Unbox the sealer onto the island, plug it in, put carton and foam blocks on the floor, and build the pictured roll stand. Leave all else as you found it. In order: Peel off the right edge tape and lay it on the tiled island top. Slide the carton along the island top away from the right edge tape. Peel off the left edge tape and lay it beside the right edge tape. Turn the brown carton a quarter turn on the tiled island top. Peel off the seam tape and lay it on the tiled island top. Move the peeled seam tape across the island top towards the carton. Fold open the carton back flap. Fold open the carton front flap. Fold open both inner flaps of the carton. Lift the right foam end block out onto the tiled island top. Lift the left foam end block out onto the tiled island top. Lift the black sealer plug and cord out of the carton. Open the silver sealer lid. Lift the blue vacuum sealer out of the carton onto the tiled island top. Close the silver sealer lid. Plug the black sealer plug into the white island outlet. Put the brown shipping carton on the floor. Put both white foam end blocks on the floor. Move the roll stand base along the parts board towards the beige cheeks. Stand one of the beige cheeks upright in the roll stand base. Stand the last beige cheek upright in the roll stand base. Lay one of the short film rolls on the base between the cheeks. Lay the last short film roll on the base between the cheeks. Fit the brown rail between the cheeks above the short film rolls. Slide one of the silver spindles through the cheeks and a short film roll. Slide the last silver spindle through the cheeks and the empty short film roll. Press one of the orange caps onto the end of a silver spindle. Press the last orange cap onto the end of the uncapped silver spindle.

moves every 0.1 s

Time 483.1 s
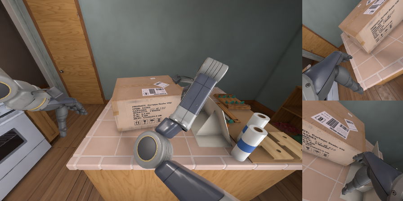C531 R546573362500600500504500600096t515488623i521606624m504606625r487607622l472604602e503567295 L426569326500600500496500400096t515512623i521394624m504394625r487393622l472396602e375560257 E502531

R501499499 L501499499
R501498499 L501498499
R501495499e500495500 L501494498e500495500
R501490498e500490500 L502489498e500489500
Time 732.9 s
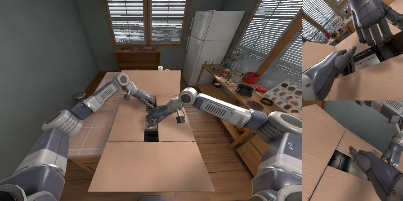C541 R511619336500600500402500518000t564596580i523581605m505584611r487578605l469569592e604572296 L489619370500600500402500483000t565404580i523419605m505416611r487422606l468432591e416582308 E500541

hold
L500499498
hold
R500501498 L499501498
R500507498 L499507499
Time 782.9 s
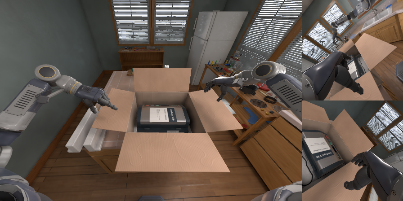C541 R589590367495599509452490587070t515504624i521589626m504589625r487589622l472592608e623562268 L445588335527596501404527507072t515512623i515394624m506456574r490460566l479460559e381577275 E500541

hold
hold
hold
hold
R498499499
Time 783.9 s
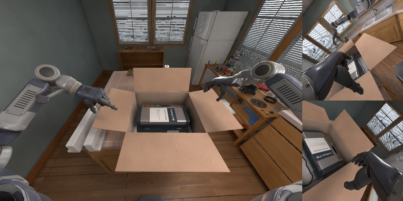C541 R588590367495599509452490587070t515504624i521589626m504589625r487589622l472592608e623562268 L445588335527596501404527507072t515512623i515394624m506456574r490460566l479461559e381577275 E500541

L508504500498495502500t500491502i500515502
L516509501495489505500t500488501i500517501
L524513503493484508500t500486500i500513500
L530517504491481509500t500489500i500512500
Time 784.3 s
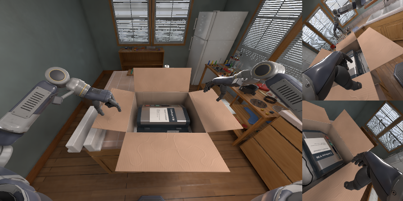C541 R588590367495599509452490587070t515504624i521589626m504589625r487589622l472592608e623562268 L451592336520598498402520490051t515500624i515412625m506456574r490460566l479461559e381576275 E500541

L533518504490479509500t500488500i500513500e503485512
L533518504491478510500t500487500i500512500e505479516
L532518505491478510500t500489500i500512500e507478518
L532518505491478509500t500490500i500512500e513476524
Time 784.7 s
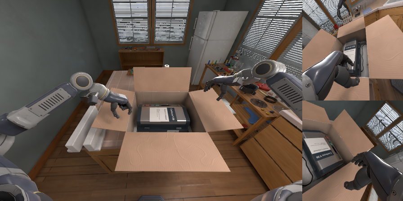C541 R588589367495599509452490587070t515504624i521589626m504589625r487589622l472592608e623561268 L465600338507599487410501457028t515485624i515427625m506456574r490460566l479461559e383567282 E500541

Re500499500 L532519504491478509500t500491500i500510500
L532518505490478510500t500490500i500505500e524477531
L531518505490478510500t500490500i500503500e530480533
L531520504491478509500t501495499i501508498m500500499r500500499
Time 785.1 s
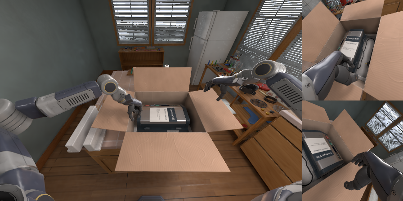C541 R588589367495599509452490587070t515504624i521589626m504589625r487589622l472592608e623561268 L479609340499596473430480432012t515473624i515436626m506457574r490460566l479460559e394557296 E500541

L531519505491478509500t500498500i500501500m500500501r499500500
L531519505490478510500t500495499i500504499m500500499
L531519505490478510500t501486496i502512496m500500497r500500498l500500498
L530519505491478510500t500498500i500501500m500499500r501500500l500501500e548496524
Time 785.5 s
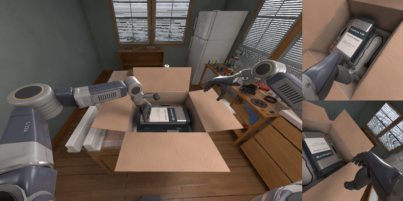C541 R588589367495599509452490587070t515504624i521589626m504589625r487589622l472592608e623561268 L495618343496590456465457417000t516462622i517447623m506456572r490460565l478460558e413553309 E500541

L530519504491478510500t500504502i499493502m500500502r500500501e552499521
L529518504491479509500t499507502m500500502e551505517
L523515503492483507500
L516511502495487506500
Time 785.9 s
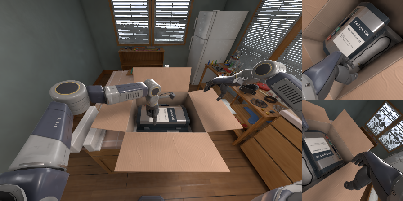C541 R588589367495599509452490587070t515504624i521589626m504589625r487589622l472592608e622561267 L506625344498583445493445417007t515469624i516438625m506456574r490460566l478461559e433554316 E500541

L508506500498493503500
hold
L498499499500500500500
hold
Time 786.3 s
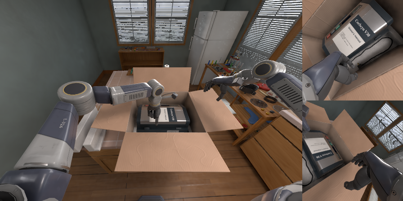C541 R588589367495599509452490587070t515504624i521589626m504589625r487589622l472592608e623561267 L508627345500582443500443418007t515469624i516438625m506456574r490460566l478461559e438555317 E500541

hold
hold
hold
hold
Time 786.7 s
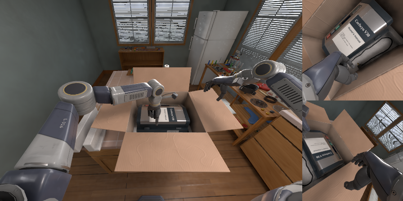C541 R588589367495599509452490587070t515504624i521589626m504589625r487589622l472592608e622561267 L508627345499582443500443418007t515469624i516438625m506456574r490460566l478461559e438555317 E500541

L496500499
hold
hold
hold
hold
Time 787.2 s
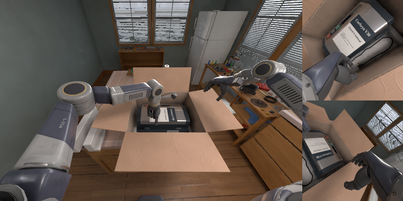C541 R588589367495599509452490587070t515504624i521589626m504589625r487589622l472592608e623561267 L508627345499582443500443418007t515469624i516438625m506456574r490460566l478461559e438555317 E500541

L498508497
L497519496
L496528495
L496534495e502517501
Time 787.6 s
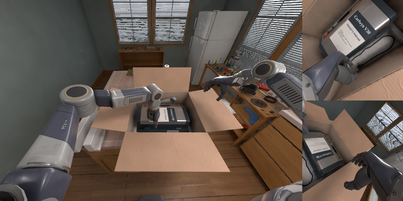C541 R588589367495599509452490587070t515504624i521589626m504589625r487589622l472592608e622561268 L507635344499582442500442418007t515469624i516438625m506456574r490460566l478461559e437560317 E500541

L497537494e502518500
L497537494e503519500
R499499498 L498535493e503518499
L498533493e504518499
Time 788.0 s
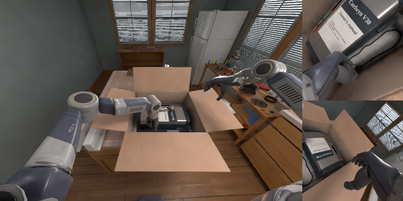C541 R588589367495599509452490587070t515504624i521589626m504589625r487589622l472592608e623560267 L506649342499582442500442418007t515469624i516438625m506456574r490460566l478461559e438567317 E500541

L498533493e504520498
L498533493e505520498
L498530494e506517498
L499527495e505516497
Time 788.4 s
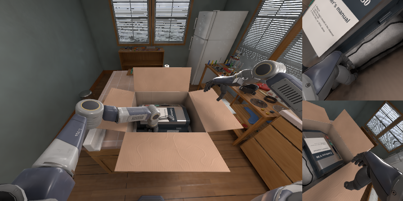C541 R588589367495599509452490587070t515504624i521589626m504589625r487589622l472592608e623561267 L506664339499582442500442418007t515469624i516438625m506456574r490460566l478461559e440576316 E500541

L499520497e506512498
L499514498
L499512500
L499512499
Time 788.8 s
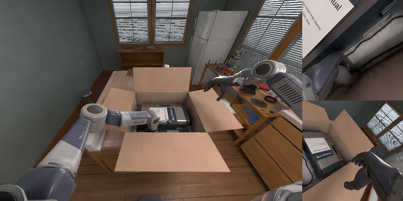C541 R588589367495599509452490587070t515504624i521589626m504589625r487589622l472592608e623561267 L506674339499582442500442418007t515469624i516438625m506456574r490460566l478461559e442580315 E500541

L499510498
L499508496
L499504494
L499501491t500496500i500503500
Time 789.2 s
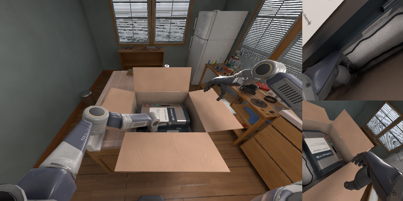C541 R588589367495599509452490587070t515504624i521589626m504589625r487589622l472592608e623561267 L506677338499582443500443418006t515469624i516439625m506456574r490460566l478461559e442582315 E500541

L498501494i500503500
L498501499t500496500i500504500
L499501501t500496500i500504500
L500501501t500501500
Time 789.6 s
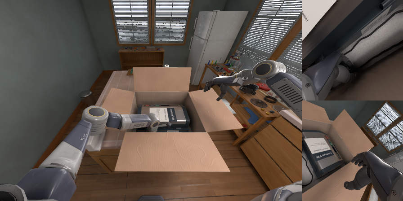C541 R588589367495599509452490587070t515504624i521589626m504589625r487589622l472592608e623561268 L506678337499582443500443418001t515466625i516444625m506456574r490460566l478461559e442583315 E500541

L499501501t501490497i501508497r500500499
Lt504468486i505526486m500500497r500500497l501499498
L499500500t508452470i510539471
Lt509449465i511544464m500500497r500500497l501499497
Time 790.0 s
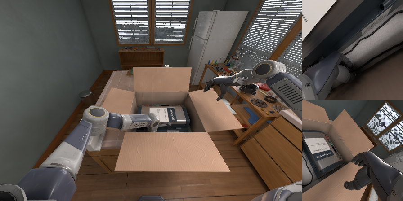C541 R588589367495599509452490587070t515504624i521589626m504589625r487589622l472592608e623561268 L506678338499582443500443418000t515464624i517447624m506456572r490460564l479461558e443583315 E500541

Lm500500497r500500497
Lm500500497r500500497l501500498
Lm500500497r500500497l500500498
Lm500500497l500500498
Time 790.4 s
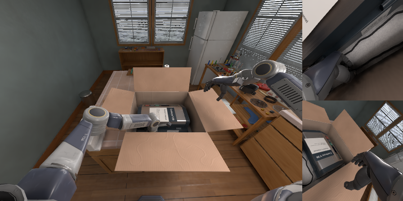C541 R588589367495599509452490587070t515504624i521589626m504589625r487589622l472592608e623561268 L506678338499582443500443418000t515461623i516444624m506456569r490460561l479460555e443583315 E500541

Lm500500497r500499497l500500498
hold
L498500499m500500497r500499498l500499498
L498494499
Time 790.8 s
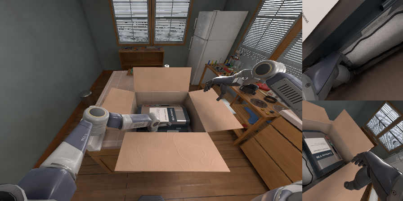C541 R588589367495599509452490587070t515504624i521589626m504589625r487589622l472592608e623561268 L506678338499582443500443418000t515460623i516444624m506456565r490459558l478460553e443583315 E500541

L498487498
L499482497t508456468i512549462m500499498r500499499l500499499e497487503
L500477498t508461470
L499468499
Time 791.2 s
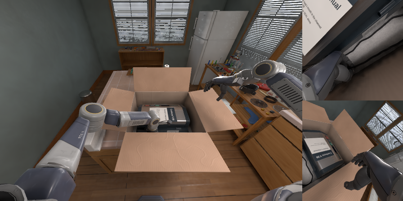C541 R588589366495599509452490587070t515504624i521589626m504589625r487589622l472592608e623561267 L506671337499582443500443418000t514450619i515435626m506455563r490458556l478459551e441578315 E500541

L499460499t509466473i513556460r499499499
L499456501e494477503
L498456502e494474502
L498456501500500499500e493476501
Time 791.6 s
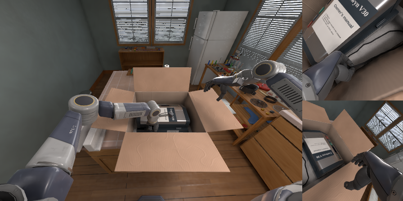C541 R588589367495599509452490587070t515504624i521589626m504589625r487589622l472592608e623561267 L506652338499582443500443418000t514449618i515434626m506455562r489457556l478458551e436567317 E500541

L495455501499500498500e489478500
L488452501499500497500e481476496
L482450500500500495500e473478493
L477450500499500494500e467480489
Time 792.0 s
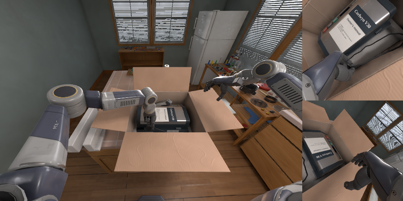C541 R588589366495599509452490587070t515504624i521589626m504589625r487589622l472592608e622561267 L501631339503582443497443418000t514449618i515434626m506455562r489457556l478458551e427556315 E500541

L474450500499500493500e467482487
L473451500499501492500e468484485
L473451500499501492500e470484483
L470453499499500492500e468488480
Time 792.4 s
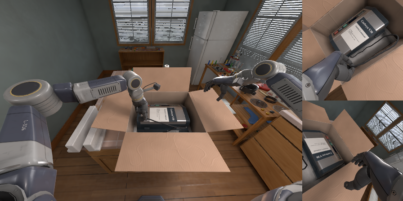C541 R588589367495599509452490587070t515504624i521589626m504589625r487589622l472592608e623561267 L491609340512581442490443418000t514448618i515433626m506455562r489457556l478458551e413548308 E500541

L465457497499499491500t508469476e465492476
L457469492499499489500e459501470
L450481487500499488500e454513463
L446497483500499487500e455523458
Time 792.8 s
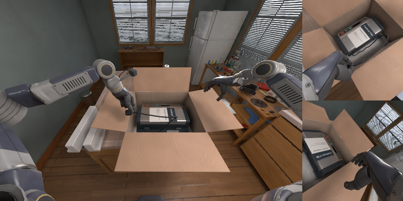C541 R588589367495599509452490587070t515504624i521589626m504589625r487589622l472592608e623561267 L473595337526577442483445418000t515444616i515431626m506455562r489457556l478458551e393548294 E500541

L446509481499499488500e460528455
L448515481500499488500t507473479e466531452
L450518481500498489500e473531452
L450519481500498489500e480531452
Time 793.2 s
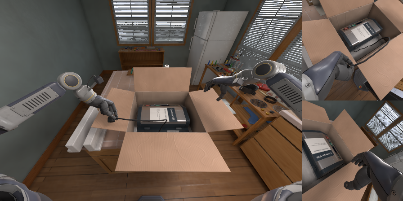C541 R588589367495599509452490587070t515504624i521589626m504589625r487589622l472592608e623561268 L451601329541571443475449418000t516444616i515430626m506455562r489457556l478458551e378561272 E500541

L450519480500499489500
L450519480500499489500
L450520480500498489500e497527463
L452522480500498489500e500523466
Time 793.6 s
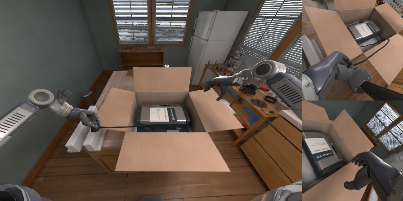C541 R588589367495599509452490587070t515504624i521589626m504589625r487589622l472592608e623561268 L429609321555563445469454417000t516442615i514430626m506455562r489457556l478458551e374575252 E500541

L455527480500498489500e504526473
L465535480500497489500e507529476
L477544481501495490500e510530478
L491549483501494492500e513532479
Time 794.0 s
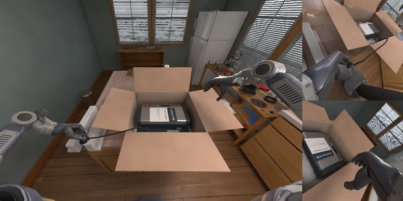C541 R588589367495599509452490587070t515504624i521589626m504589625r487589622l472592608e623561268 L414625313568552449466460415000t517442615i514429626m506455562r489457556l478458551e377588239 E500541

L503551485501493494500e515532483
L511552488501493495500e518532483
L515551490501493495500e520531486
L519547493501493496500e520528490
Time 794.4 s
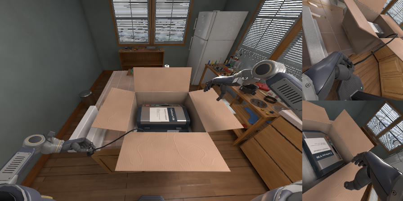C541 R588589367495599509452490587070t515504624i521589626m504589625r487589622l472592608e623561268 L418648308578546457472464411000t518442615i514429626m506455562r489457556l478458551e385602232 E500541

L522542497501494497500e519524493
L524534501501495498500
L524527505501496499500
L525523507501496500500
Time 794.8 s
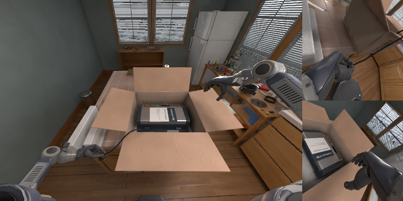C541 R588589367495599509452490587070t515504624i521589626m504589625r487589622l472592608e623561268 L428664309583543464478466409000t518442615i514429626m506455562r489457556l478458551e393612230 E500541

L526520508500496500500
L526519508500497500500e510511506
L526520509501497500500e510511507
L527520509501497499500
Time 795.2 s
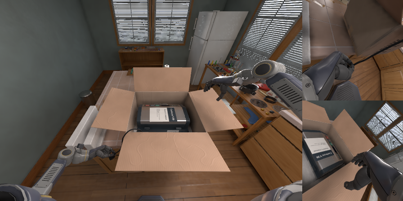C541 R588589367495599509452490587070t515504624i521589626m504589625r487589622l472592608e623561268 L438672312585543468482467408000t518442615i514430626m506455562r489457556l478458551e398618232 E500541

L526518508500497499500
L521515507500497500500
L516512505t504477483i514560463
L508506502500499500500t502491494i510549477m500501503r500501502l500501501
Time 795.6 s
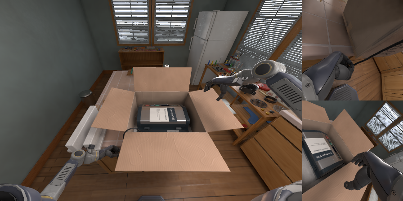C541 R588589367495599509452490587070t515504624i521589626m504589625r487589622l472592608e623561268 L450680316586542471485467407000t518442615i514429626m506455562r489457556l478458551e404623235 E500541

L502501500t498523508i503517496m500501504r501502506l500501503
Lt497546509i501489499m500503508l501502507
Lt498544506i500480499m500501509l501501504
Li499477500r500500502
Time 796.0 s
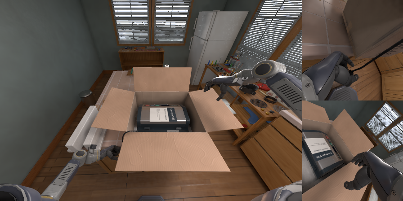C541 R588589367495599509452490587070t515504624i521589626m504589625r487589622l472592608e623561268 L450681317586542472485467407026t515482625i515423625m506458571r490459562l478460557e404623235 E500541

Lt500510500i500492500m500499504r500500502l500500502
Lt500501500
Lt500498500r500500502
Li500501500r500500502l501500501
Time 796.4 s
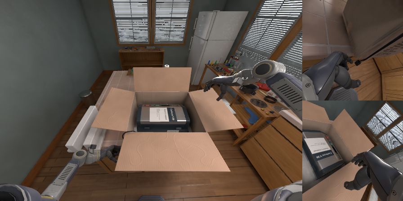C541 R588589367495599509452490587070t515504624i521589626m504589625r487589622l472592608e623561268 L450681317586542472486467407041t515491624i515415625m506457575r490460564l478461558e404623235 E500541

Lr500500502
hold
Ll500500501
hold
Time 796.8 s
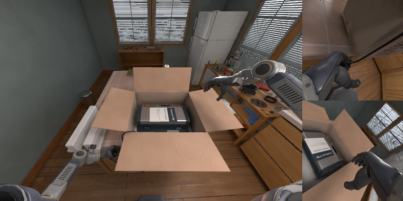C541 R588589367495599509452490587070t515504624i521589626m504589625r487589622l472592608e623561268 L450681317586542472486467407040t515491624i515416625m506457575r490460566l479461559e404623235 E500541

hold
hold
hold
hold
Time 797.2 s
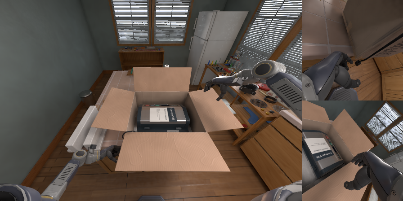C541 R588589367495599509452490587070t515504624i521589626m504589625r487589622l472592608e623561268 L450681317586542472486467407039t515491624i515416625m506457575r490460566l479461560e404623235 E500541

L498499499
L494497501
L488495505
L483492508
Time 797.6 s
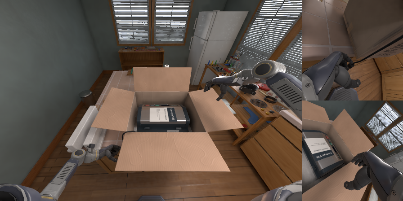C541 R588589367495599509452490587070t515504624i521589626m504589625r487589622l472592608e623561268 L448680318586542472486467407039t515491624i515416625m506457575r490460566l479461560e403622236 E500541

L479491508
L476490504e488491508
L473488498e487489503
L467487485501502500500
